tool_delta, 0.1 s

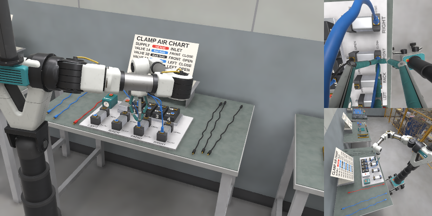R -78 856 1418, 0 100 0, -80 0 -60, 2, tips 0 -7 200, 6 2 200, -8 5 200. Base. Camera 1803, 2 48 87, 100 -5 0

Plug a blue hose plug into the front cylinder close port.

R500502498500500500503t500495499i504504499m498501499 B500500500
